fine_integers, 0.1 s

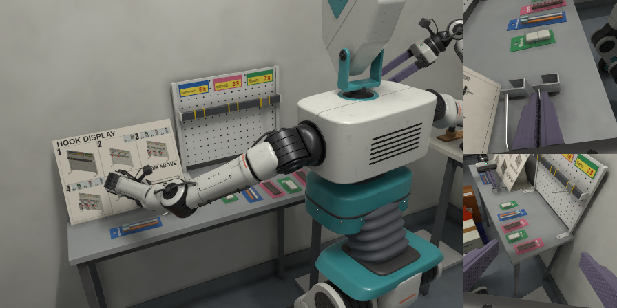R 289 -336 397, 53 58 -63, 76 -65 3, 128. L 493 382 22, 3 -77 -64, -100 2 -7, 4. Base. Camera -649 733 804, 80 -40 -45, -47 -88 -6
28858,-33555,39663,-23269,-10876,-11378,12800,49328,38186,2219,16735,-17585,8616,356,0,0,0

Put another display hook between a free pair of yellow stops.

28839,-33560,39670,-23268,-10876,-11381,12800,48735,37985,4992,17043,-16703,8523,0,0,1,-1
